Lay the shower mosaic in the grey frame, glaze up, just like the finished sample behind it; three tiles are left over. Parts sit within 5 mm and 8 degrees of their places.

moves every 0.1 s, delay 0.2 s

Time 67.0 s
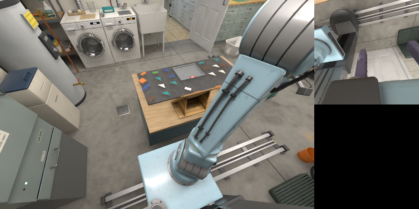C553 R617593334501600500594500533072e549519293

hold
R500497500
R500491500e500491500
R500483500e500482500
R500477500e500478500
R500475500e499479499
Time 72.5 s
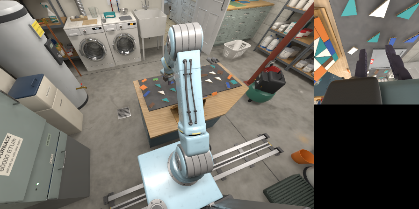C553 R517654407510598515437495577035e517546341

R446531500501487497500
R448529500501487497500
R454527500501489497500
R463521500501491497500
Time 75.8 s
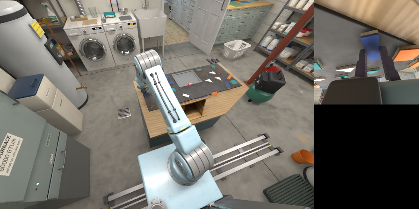C553 R481681410513597520417500555024e491568349

R540494514499507500500
R549494518500508500500
R554494520500509501500
R557495521500510501500
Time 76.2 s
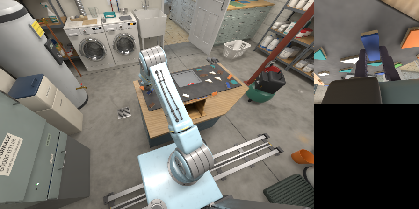C553 R494677415514597518421500562024e501566353

R559496521500510500500e532505512
R558497521500510500500e531507512
R558498520500510500500e533509512
R560499521500510500500e534512512
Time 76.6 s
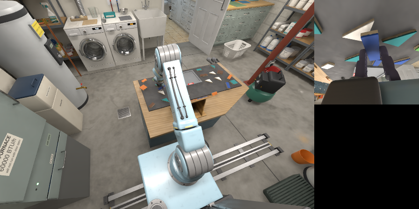C553 R519675424516597516431500573024e516568358

R558499521500510500500
R558499521500510500500
R559500521500509499500
R559501521500510499500
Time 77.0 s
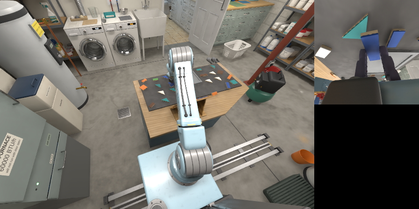C553 R545675433518598513444500583024e531574363

R558501521501510500500
R557501521501509500500
R551502519500508499500
R544502516500508499500
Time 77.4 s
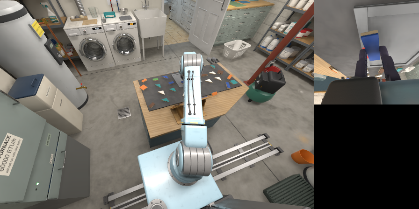C553 R571675443520597510457500590024e547587368

R537502514501506499500
R530502511501505500500
R518501507
R507500503500501499500
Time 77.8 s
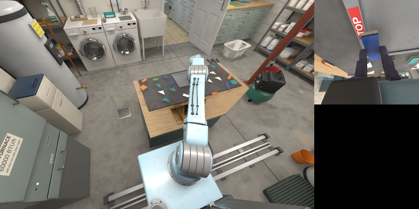C553 R589676449522597508467500594024e557605370

hold
R500500500
hold
R500501502501500500500
